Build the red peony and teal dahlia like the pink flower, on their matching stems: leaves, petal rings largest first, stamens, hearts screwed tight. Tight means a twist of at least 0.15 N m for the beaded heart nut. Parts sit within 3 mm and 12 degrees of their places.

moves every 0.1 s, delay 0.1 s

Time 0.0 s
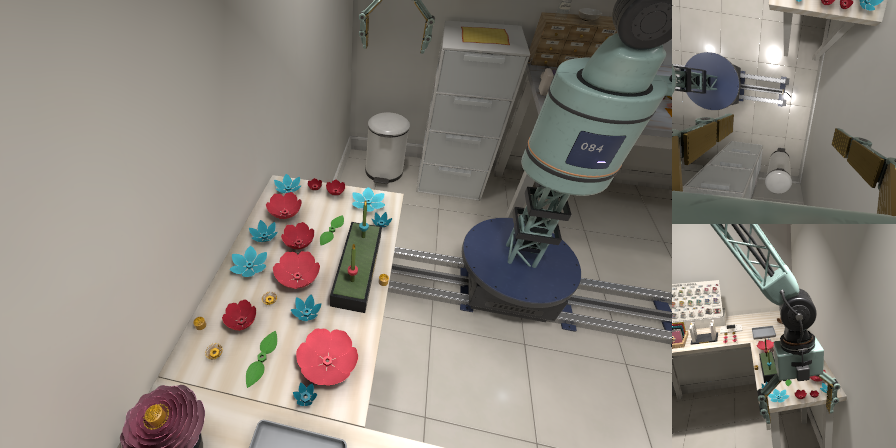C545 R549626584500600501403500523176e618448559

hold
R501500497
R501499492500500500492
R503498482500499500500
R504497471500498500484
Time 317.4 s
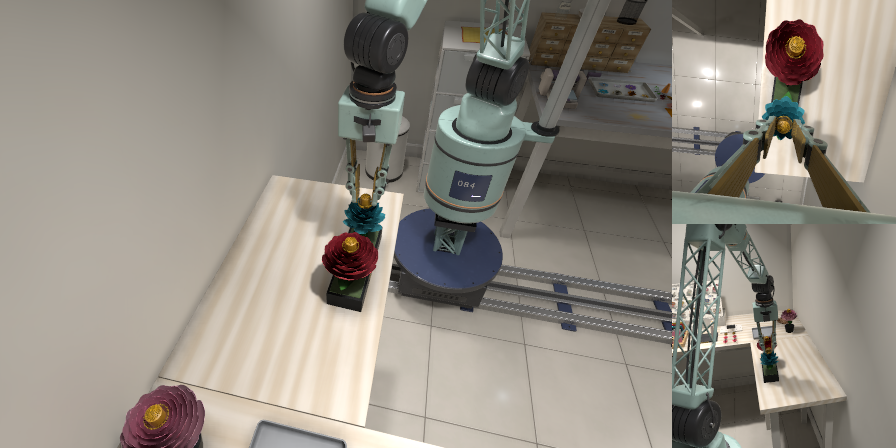C545 R520651430500600501401500511034e578486493

R500499500500460500500
R500500500500460500500
R500501499500461500500
R500500500500461500500
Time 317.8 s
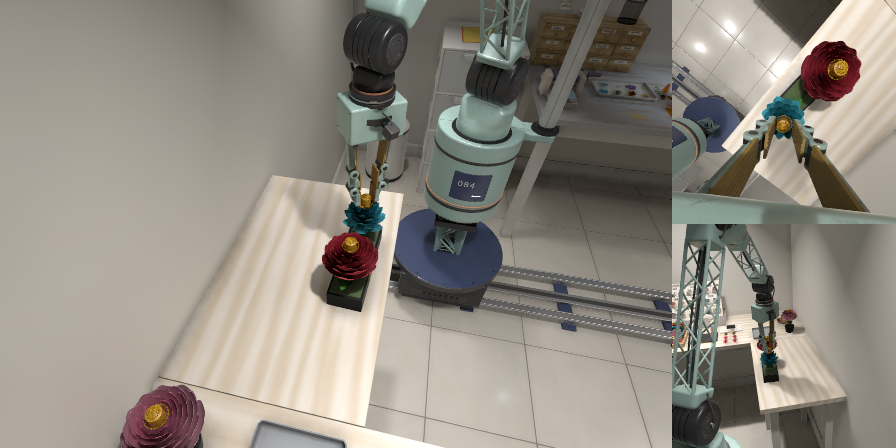C545 R520651430500600501413500451034e578486493

R500500500500461500500
R500500500500461500500
R500501500500461500500
R500501500500461500500
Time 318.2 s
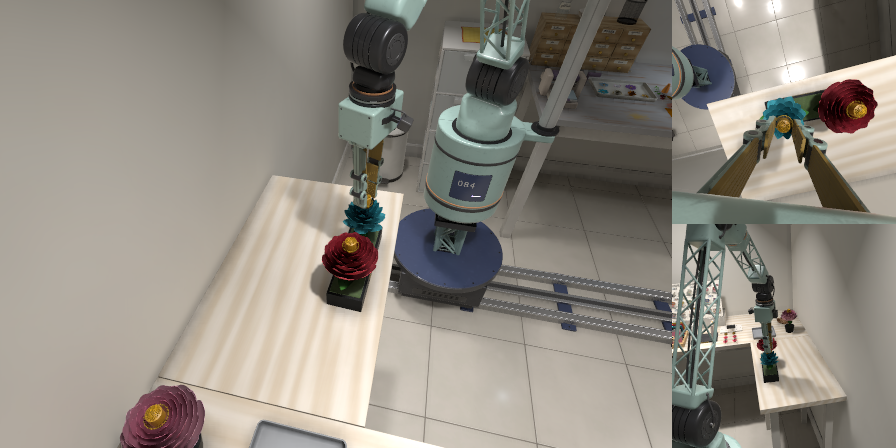C545 R519651429499600500456500410034e578486493

R500500500500461500500
R500500500500461500500
R500500500500461500500
R500500500500463500500
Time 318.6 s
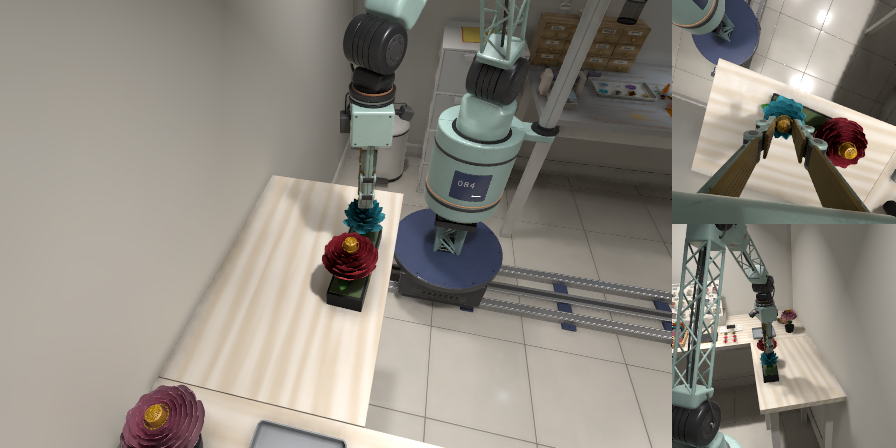C545 R519651429499600500515500401034e578486493

R500499500500469500500
R500499500500478500500
R500500500500489500500
hold
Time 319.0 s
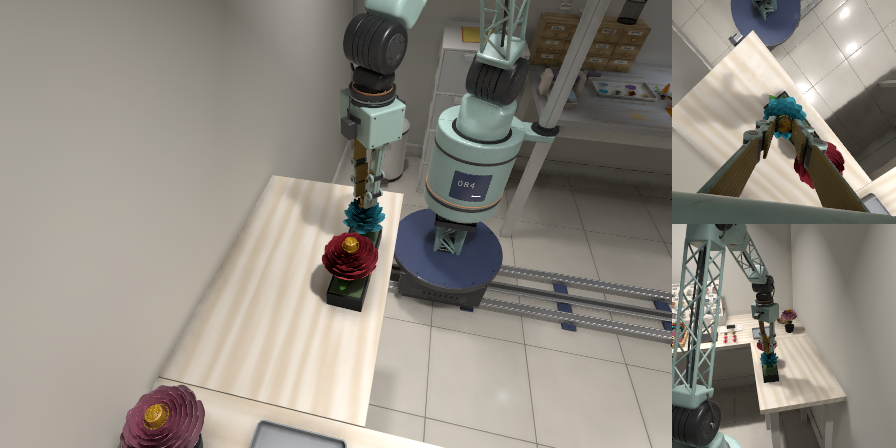C545 R520651428499600500554500416034e578486493

hold
hold
R500500500500500500486
hold
hold
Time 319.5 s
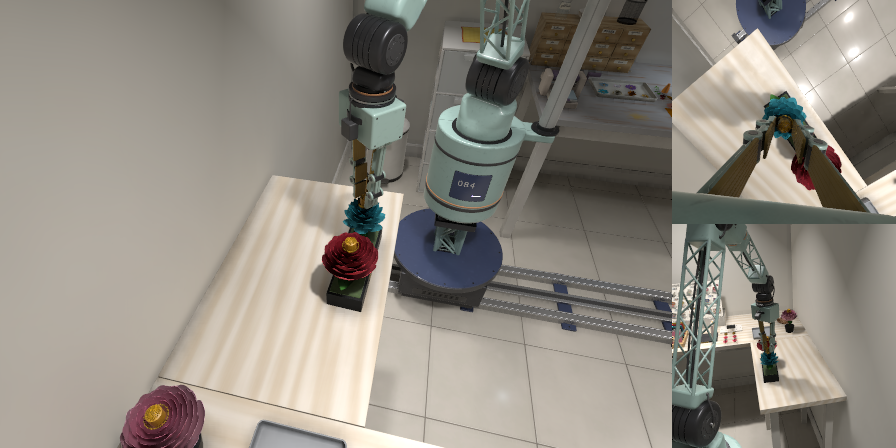C545 R520651428499600500554500416031e578486493

hold
hold
hold
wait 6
R500500500500511500500
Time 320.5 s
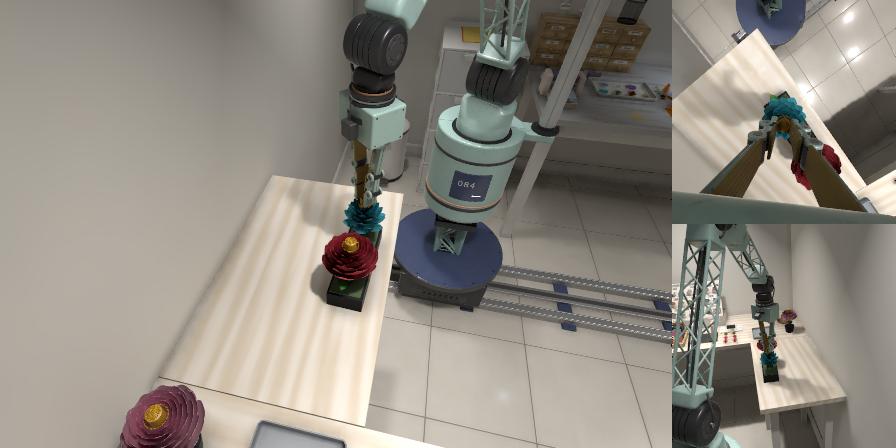C545 R520651428499600500554500416024e578486493

R500500500500524500500
R500500500500533500500
R500500500500538500500
R500500500500540500500
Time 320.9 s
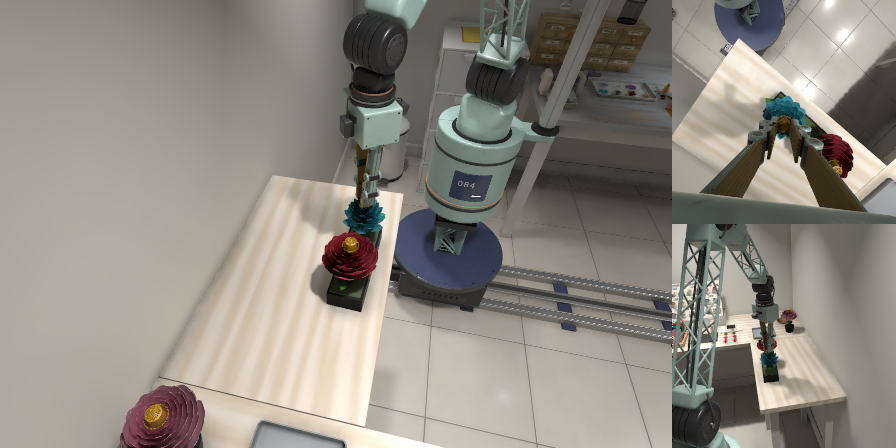C545 R519651429499600500518500402024e578486493

R500500500500540500500
R500500500500540500500
R500499500500540500500
R500499499500540500500
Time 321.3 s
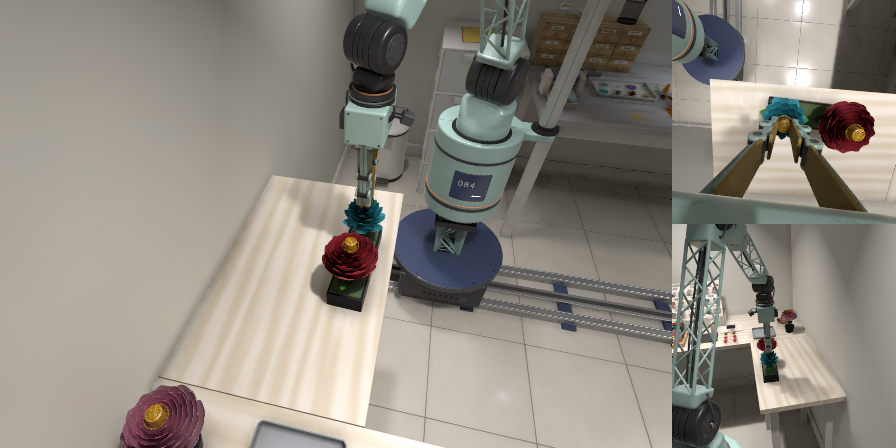C545 R519651429499600500457500410024e578486493

R500499499500540500500
R500499499500540500500
R499499499499541500500
R499499499499541500500
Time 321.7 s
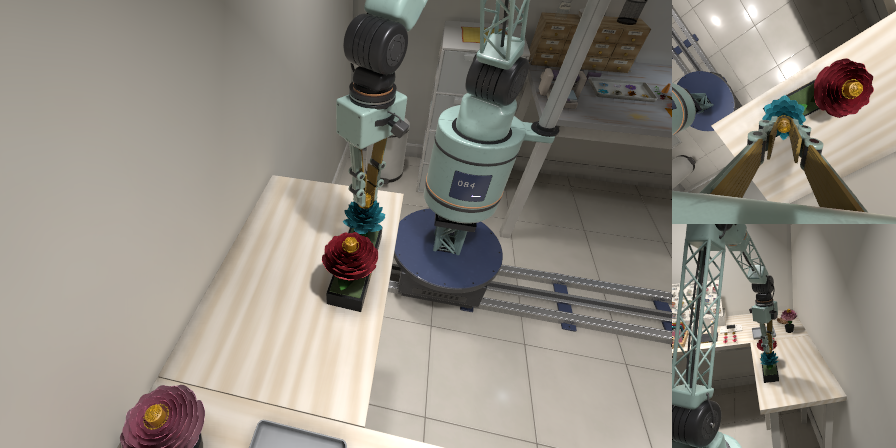C545 R520651430500600501413500451024e578486493

R499499499500540500500
R500499498500540500500
R499499498500540500500
R499499499499540500500
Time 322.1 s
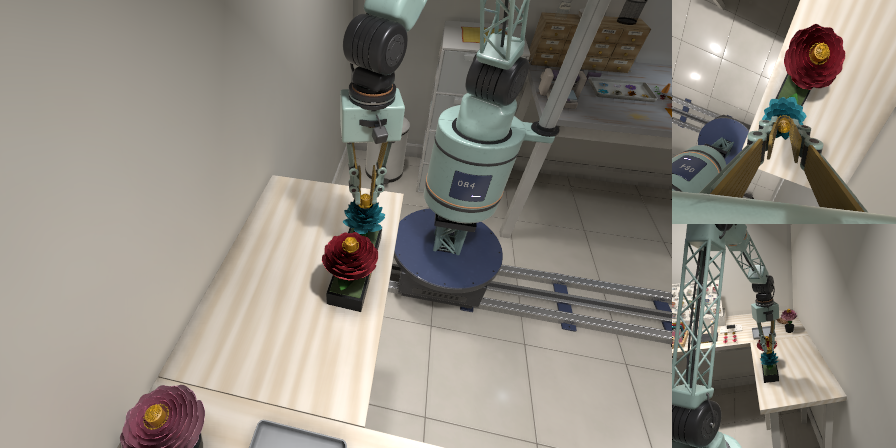C545 R520651430500600501401500511024e578486493

R499499499499540501500
R499499499499540501500
R499499498500541500500
R499499498500541500500
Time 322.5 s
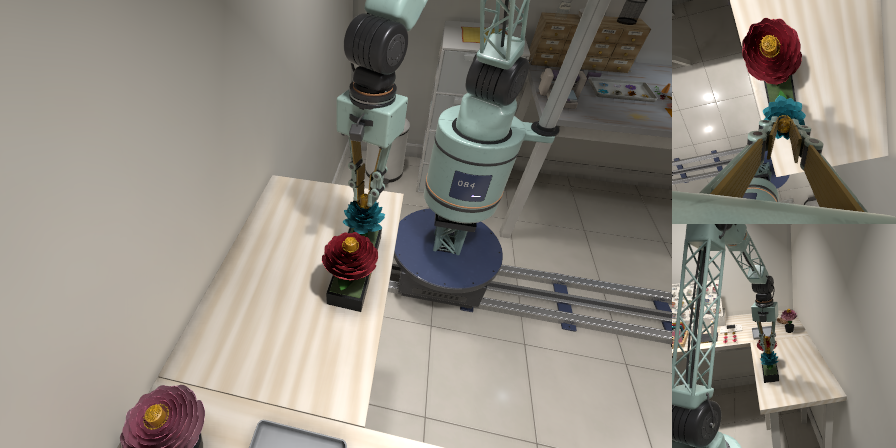C545 R521651430500600501426500567024e578486493

R499499499500540500500
R499499499499540501500
R499499499499540501500
R499499499500540500500
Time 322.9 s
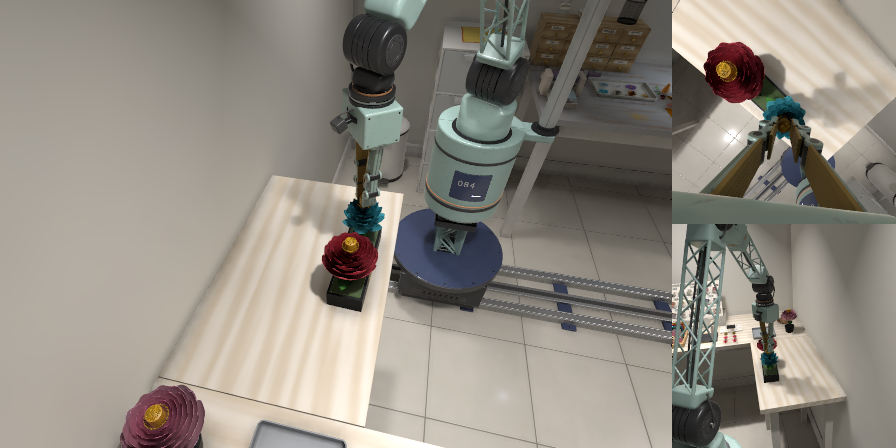C545 R521651430501600500479500598024e578486493

R499499499500541500500
R499499499500541500500
R499499499499540501500
R499499499499540501500
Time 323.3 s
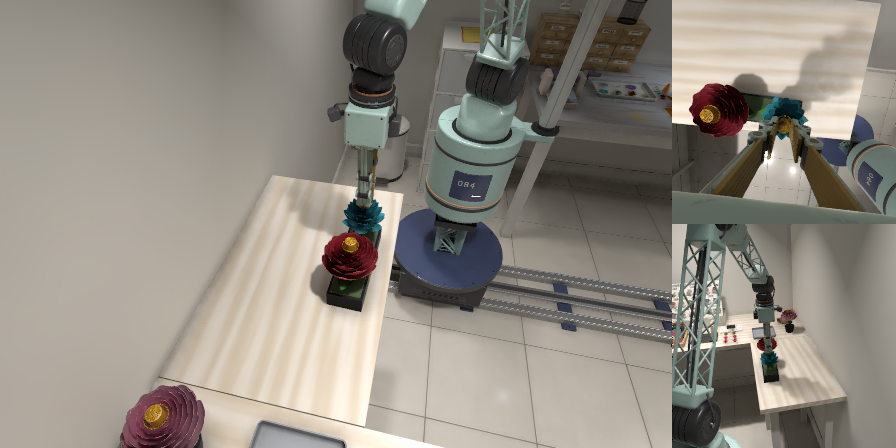C545 R521651429501600500540500591024e578486493

R499498500500540500500
R499498499500540500500
R500499499500540500500
R500499499499541500500
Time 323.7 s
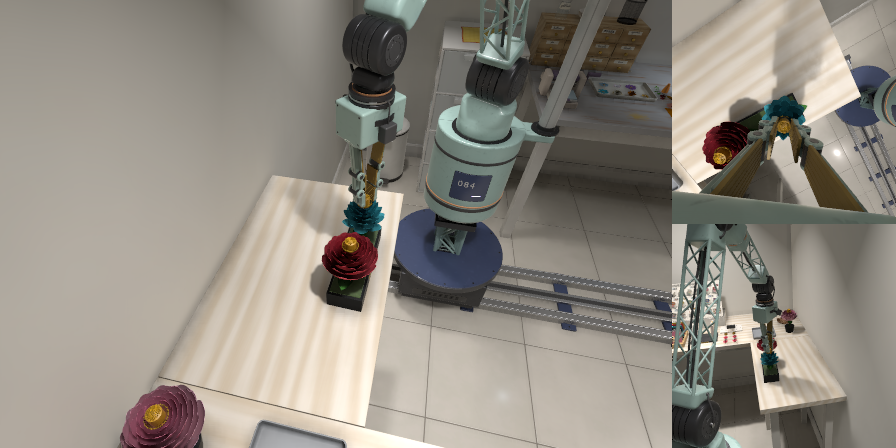C545 R521651428500600500586500551024e578486493

R500499500499541500500
R500499500500540500500
R500499500500538500500
R500499500500533500500
